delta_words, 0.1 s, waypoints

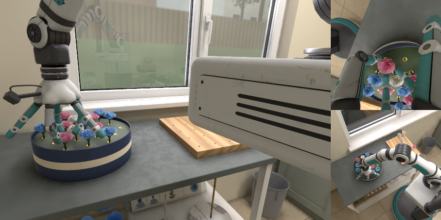R -269 215 483, 2 100 1, -4 -1 100, 48, tips 0 -32 147, 112 -37 130, 19 26 146, -18 26 147, -112 -36 130. Base. Camera 347, 1 28 96, 100 -3 0

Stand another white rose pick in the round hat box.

R right 1 up 37 away 1 open 1t500500500i501500499m500500500r500500500l499500499 B500500500
